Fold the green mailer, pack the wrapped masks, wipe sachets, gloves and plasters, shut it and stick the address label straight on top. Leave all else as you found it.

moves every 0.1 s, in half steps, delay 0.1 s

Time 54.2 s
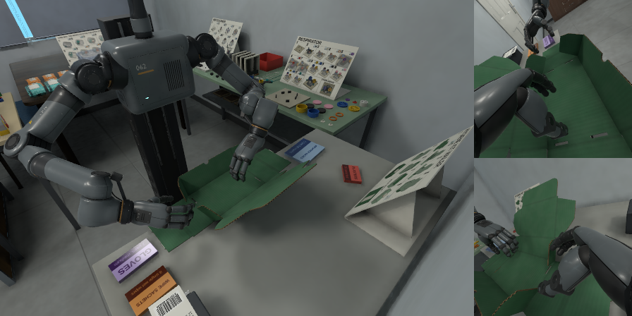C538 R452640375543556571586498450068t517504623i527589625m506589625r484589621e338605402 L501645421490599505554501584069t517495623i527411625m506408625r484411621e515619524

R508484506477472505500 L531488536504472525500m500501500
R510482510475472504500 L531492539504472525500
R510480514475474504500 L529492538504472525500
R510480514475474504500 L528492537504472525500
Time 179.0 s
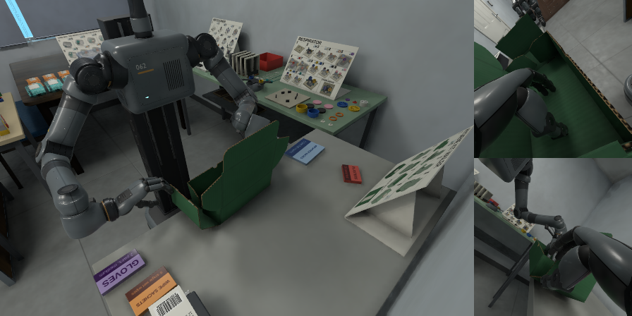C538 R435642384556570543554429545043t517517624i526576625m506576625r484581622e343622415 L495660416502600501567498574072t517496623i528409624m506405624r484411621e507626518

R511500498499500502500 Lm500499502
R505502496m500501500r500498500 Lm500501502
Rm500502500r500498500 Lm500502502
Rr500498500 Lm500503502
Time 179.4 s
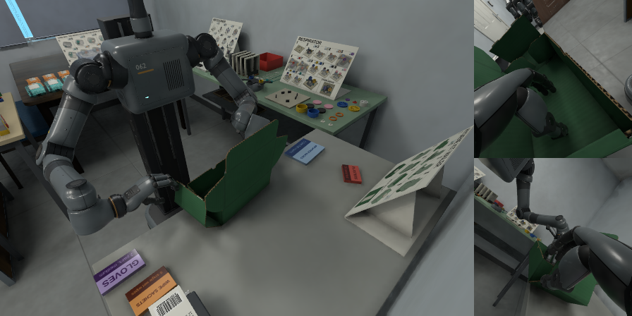C538 R440639385552573545554432549042t517517624i526576625m506574624r485579621e345621412 L495660415502600501567498574072t517496623i527412625m506404625r484411621e507626517

Rm500503500 Lm500504502
R518502498499498502500m500503501 Lm500505502
R542500500498492503500m500503501 Lm500506502
R562500500498490503500m500503501 Lm500507501
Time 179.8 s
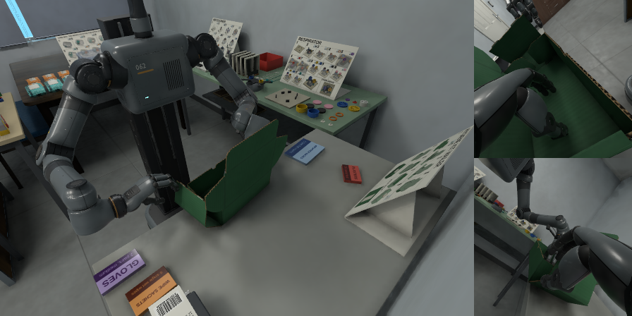C538 R440639385551573545553432550042t517517624i526576625m506575624r485577621e346621412 L495659415502600501567498574071t517496623i527412625m506406625r484411621e507626517

R567500499498488503500m500504501 L501524508m500506501
R563502505495490507500 Lm500505501
R553506518491496509500e527494480 Li500499500
R545512527486500512500m500503502 Lm500501502
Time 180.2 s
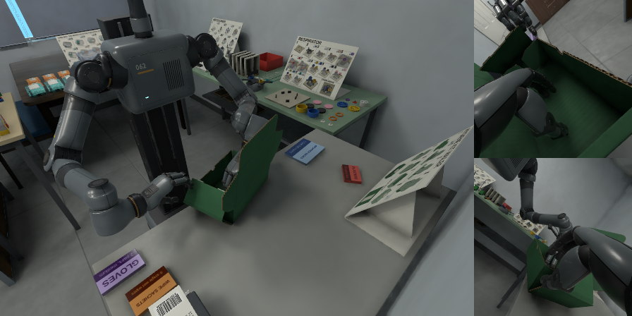C538 R452639386545575548550434557043t517517624i526576625m506576624r485577621e357621405 L495660415502600501567498574067t517496623i527412624m506413624r484411621e507626517

R536518528483502517500 Lm500499502
R531522525478504521500m500503502 Lm500498502
R528524520474504523500m500503501 L501522506m500496502
R522522513473502525500 Lm500495502
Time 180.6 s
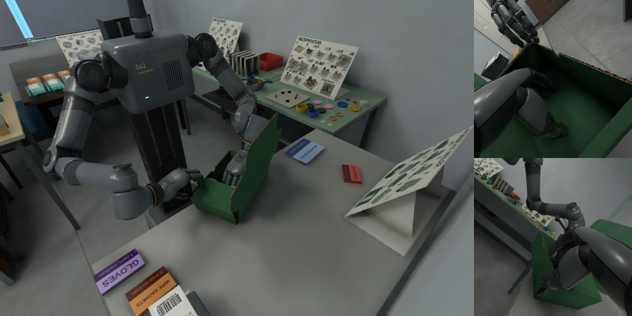C538 R458642392537584540555445563043t517517624i526576625m506577625r485577621e358620403 L495660416502600501568498574066t517496623i527411624m506415624r484411621e507626517

R520518509473502525500 Li500500501m500494502
R518520506472504526500 Lm500493502
R519526504472504526500
R518532503472502526500m500505501 Li500501500m500492501
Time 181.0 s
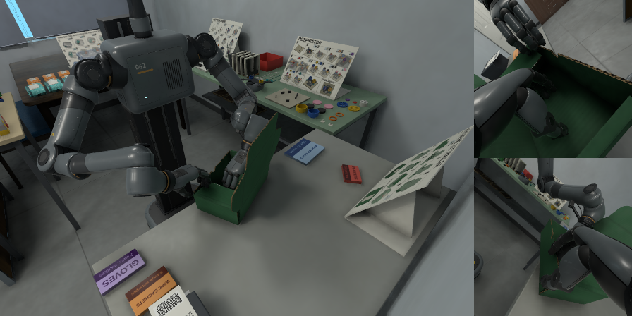C538 R461645396519596520563472572042t517517624i526576625m506575624r485577620e359616399 L495659416502600501568497574067t517496623i527410625m506414625r484411621e507626517

R517542500472502529500m500507502
R512544496478504524500m500509504r500499501 Lm500492501
R509540491m500511505 Li500502500m500492501
R505532489496504509500 Lm500492501
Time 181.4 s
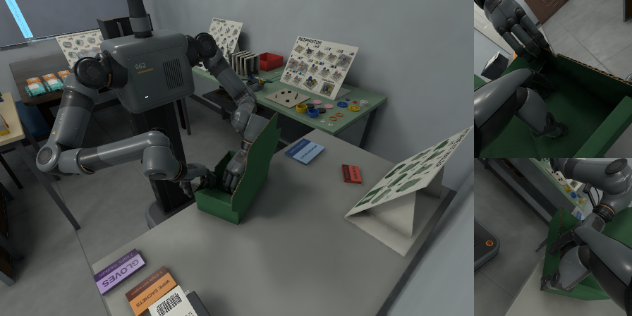C538 R462647397506600503565494576039t517517624i526576625m506569620r485577621e363613395 L495659416502600501567497574068t517496623i528410625m506413625r484411621e507626517

Rm500514507 Li500503500
Rm500516507 Li500503500
R512534479498494506500t500505500i500495500m500505506 Li500503500m500491501
R525536464498480506500m500503506 Li500504500
